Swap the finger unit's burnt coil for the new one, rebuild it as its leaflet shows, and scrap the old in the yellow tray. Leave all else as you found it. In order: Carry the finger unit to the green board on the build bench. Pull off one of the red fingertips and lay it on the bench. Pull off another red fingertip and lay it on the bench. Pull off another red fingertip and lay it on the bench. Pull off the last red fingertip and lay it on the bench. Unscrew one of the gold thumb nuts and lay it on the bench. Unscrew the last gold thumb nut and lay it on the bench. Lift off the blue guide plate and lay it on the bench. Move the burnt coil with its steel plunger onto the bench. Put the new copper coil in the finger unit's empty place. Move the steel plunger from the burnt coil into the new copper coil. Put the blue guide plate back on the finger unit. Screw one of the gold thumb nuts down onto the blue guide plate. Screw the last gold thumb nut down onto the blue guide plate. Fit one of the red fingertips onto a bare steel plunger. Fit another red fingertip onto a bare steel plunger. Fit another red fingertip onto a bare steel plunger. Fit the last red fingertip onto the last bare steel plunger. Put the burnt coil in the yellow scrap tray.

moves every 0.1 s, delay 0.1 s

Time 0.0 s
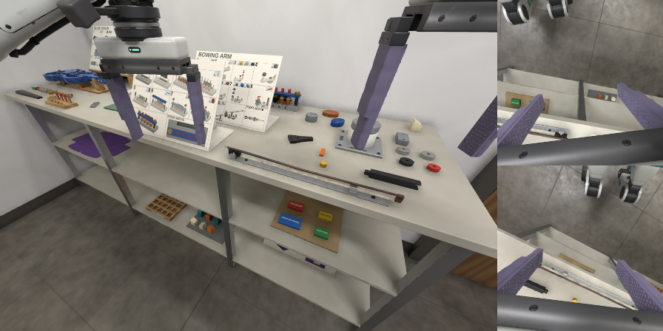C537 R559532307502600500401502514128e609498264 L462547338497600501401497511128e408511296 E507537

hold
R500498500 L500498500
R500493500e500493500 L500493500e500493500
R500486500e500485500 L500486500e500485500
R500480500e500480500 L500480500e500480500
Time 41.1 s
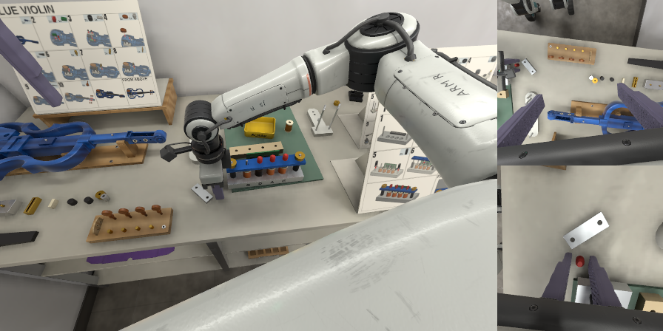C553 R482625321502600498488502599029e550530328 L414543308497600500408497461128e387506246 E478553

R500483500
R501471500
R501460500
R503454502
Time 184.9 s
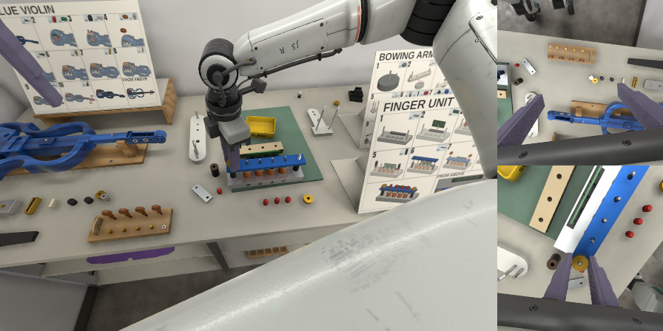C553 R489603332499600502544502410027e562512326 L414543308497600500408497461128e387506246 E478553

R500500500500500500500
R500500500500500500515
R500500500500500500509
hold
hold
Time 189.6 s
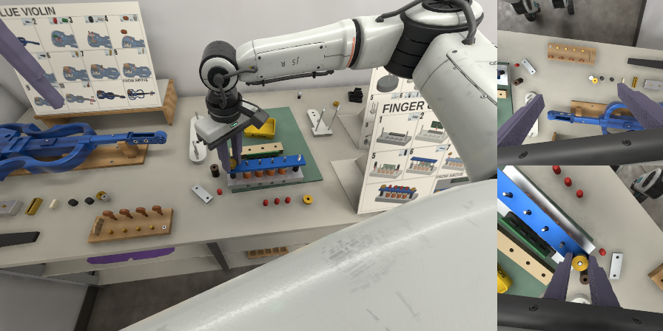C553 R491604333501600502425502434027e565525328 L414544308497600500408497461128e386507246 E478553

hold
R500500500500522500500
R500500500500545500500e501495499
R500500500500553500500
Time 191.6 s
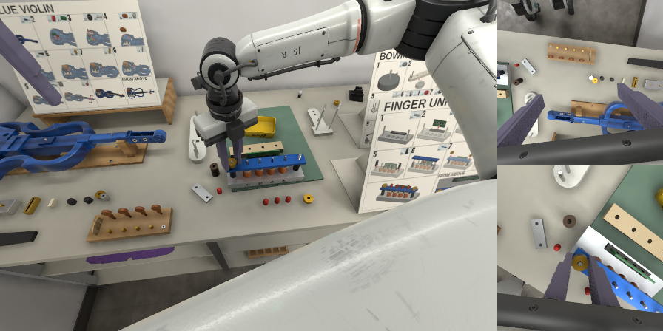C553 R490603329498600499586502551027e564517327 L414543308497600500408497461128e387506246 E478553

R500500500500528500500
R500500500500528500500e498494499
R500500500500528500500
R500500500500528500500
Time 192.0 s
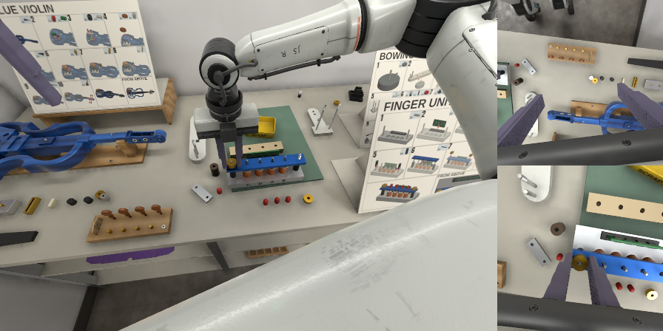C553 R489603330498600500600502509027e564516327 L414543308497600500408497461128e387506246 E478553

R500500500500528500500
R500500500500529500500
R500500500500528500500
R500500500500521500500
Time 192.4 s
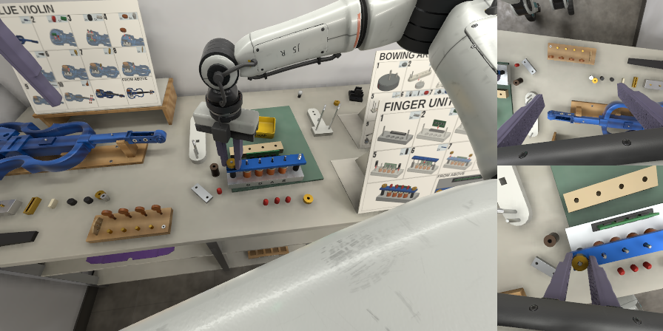C553 R489603330498600500594502467027e563515326 L414543308497600500408497461128e387506246 E478553

R500500500500513500500
R500500500500510500500
R500500500500509500500
R500500500500509500500
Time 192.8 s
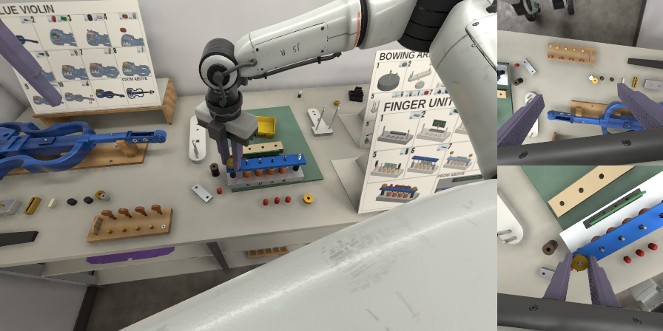C553 R489603331498600501583502445027e563514326 L414543308497600500408497461128e387506246 E478553

R500500500500511500500
R500500500500518500500
R500500500500499500500
hold
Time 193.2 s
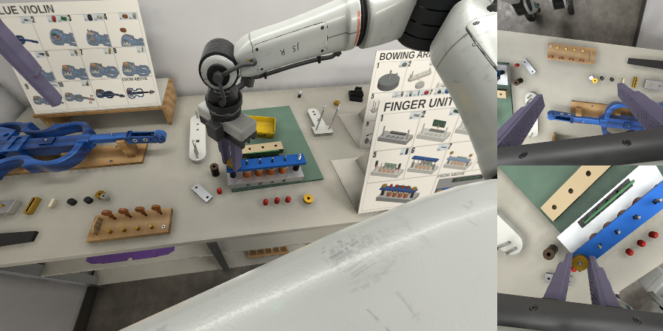C553 R489603331498600501572502430027e563514326 L414543308497600500408497461128e387506246 E478553

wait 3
R500500500500499500514
R500500500500499500511
hold
hold
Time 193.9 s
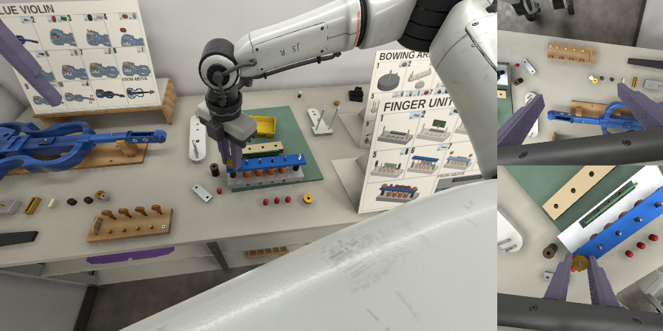C553 R489603331498600501577502436026e563514326 L414543308497600500408497461128e387506246 E478553

hold
hold
hold
R500493500
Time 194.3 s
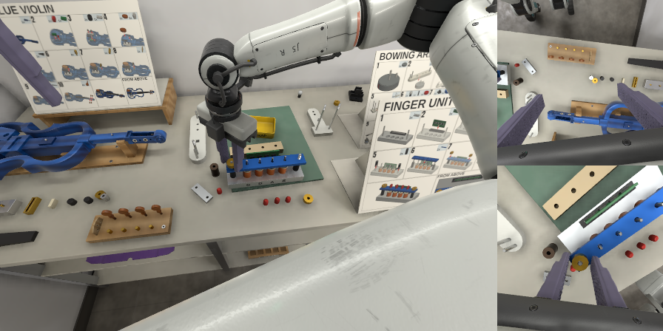C553 R489603331498600501578502437037e563514326 L414543308497600500408497461128e387506246 E478553

R501483500500500500503
R503480499500492500500
R505483498500482500500
R512487497500468500500
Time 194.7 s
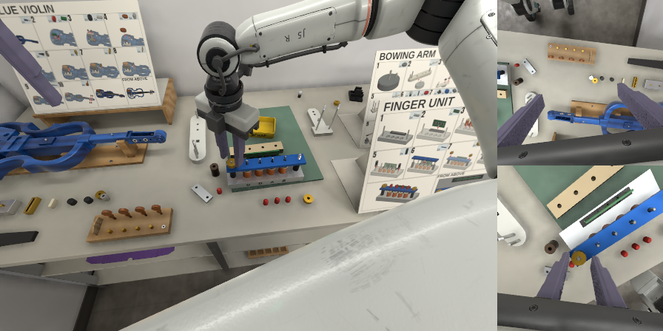C553 R490597330498600501583502444037e564512326 L414543308497600500408497461128e387506246 E478553

R519491494500456500500
R527494492500451500500
R533498491500449499500e534501494
R538502489500449499500
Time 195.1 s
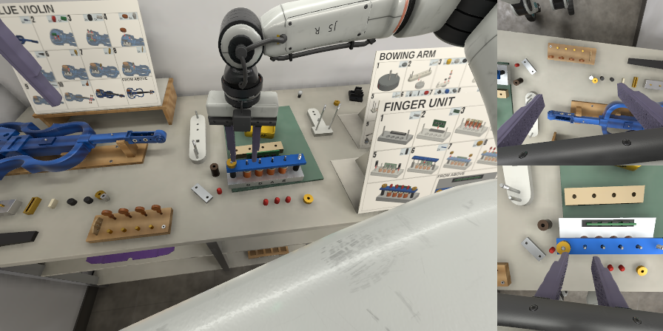C553 R500593326498600500600502506040e574512325 L414543308497600500408497461128e387506246 E478553

R540505488499449499500
R543509488499449499500
R544512488500449500500
R543516487499449500500e542513480
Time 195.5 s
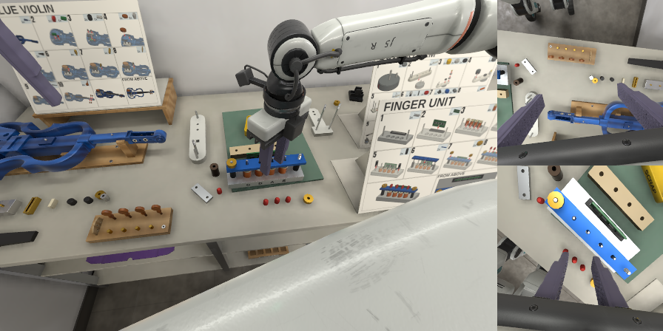C553 R519596321499600499566502575040e591516320 L414543308497600500408497461128e387506246 E478553

R541519487499449499500
R538522489500449499500
R534526490500449499500
R528530491500449499500
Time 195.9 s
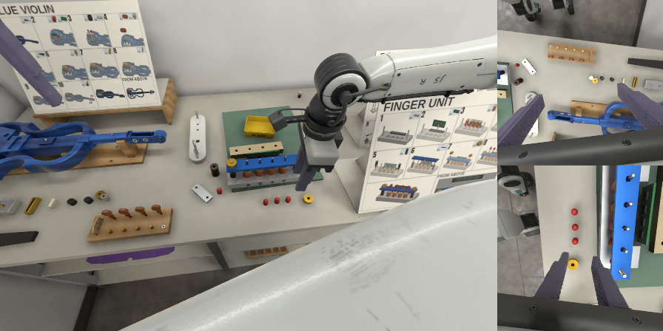C553 R538605316500600498495502600040e609523310 L414543308497600500408497461128e387506246 E478553

R521531493500451499500e515512487
R513528496500464500500e507506493
R506522499500480500500
R503514500500491499500
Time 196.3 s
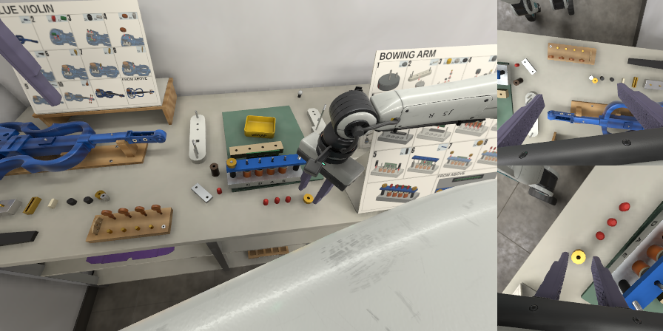C553 R547618315501600499438502579040e616528304 L414543308497600500408497461128e387506246 E478553

hold
hold
hold
hold
R500506500
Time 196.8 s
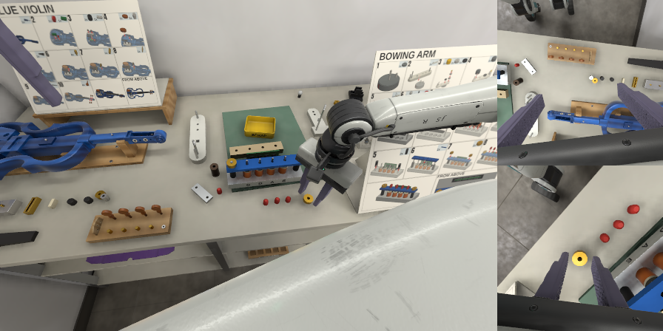C553 R547620315502600499434502575040e616529305 L414543308497600500408497461128e387506246 E478553

R501511500500500501500
R501511500
R501508500
R500505500
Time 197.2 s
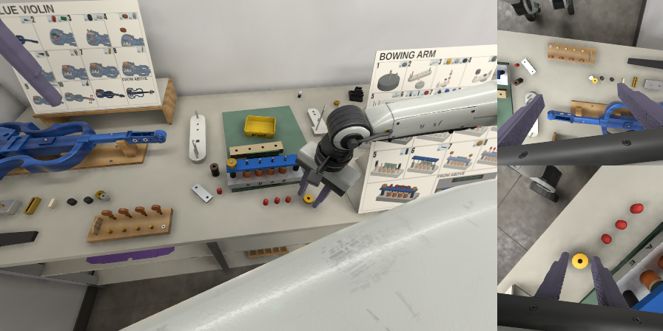C553 R547624315501600499434502575040e616530305 L414543308497600500408497461128e387506246 E478553

R500502500
hold
R500500500500500500483
hold
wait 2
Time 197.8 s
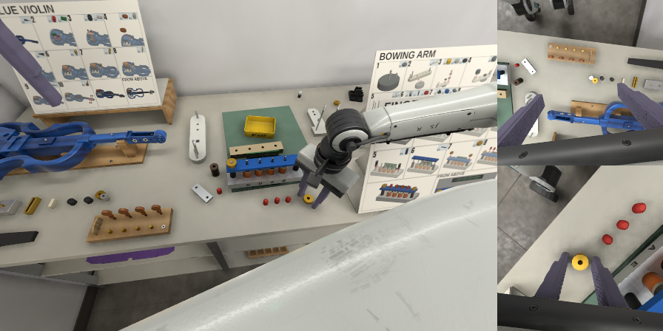C553 R547625315501600499434502575040e616530305 L414543308497600500408497461128e387506246 E478553

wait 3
R500500500500500500495
hold
hold
R500492500
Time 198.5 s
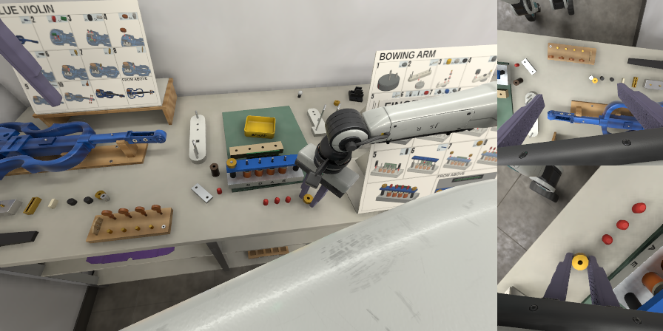C553 R547625315501600499434502575027e616530305 L414543308497600500408497461128e387506246 E478553

R500483500
R500470501
R498460505
R496456511
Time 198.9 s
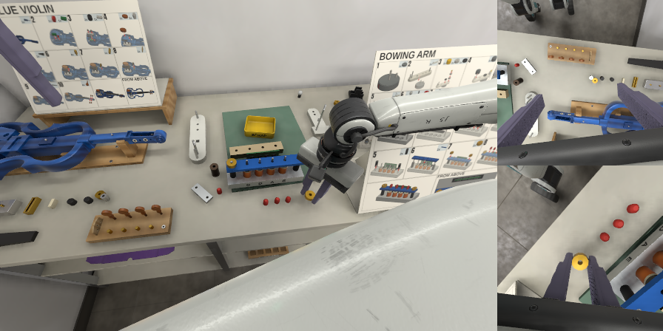C553 R547617315501600499434501575027e617529303 L414543308497600500408497461128e387506246 E478553

R494458518
R490464527e489483510
R488472533
R487483537
